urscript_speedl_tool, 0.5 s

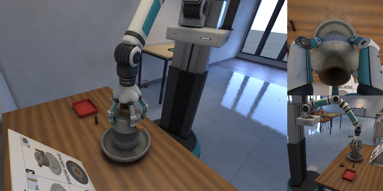R -43 383 487, 0 100 0, -25 0 -97, 111, tips 0 -63 147, 59 -18 147, 36 50 147, -38 53 147, -60 -20 147. Base. Camera 1297, 3 50 87, 100 -7 0

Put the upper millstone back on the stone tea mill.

speedl(in_tool([-0.002, 0.002, 0.013, 0.00, 0.00, 0.00]), a=5)
rq_move(101)
set_thumb([0.000, 0.000, 0.000])
set_index([0.000, 0.000, 0.000])
set_middle([0.000, 0.000, 0.000])
set_ring([0.000, 0.000, 0.000])
set_little([0.000, 0.000, 0.000])
set_base([0.000, 0.000, 0.000])
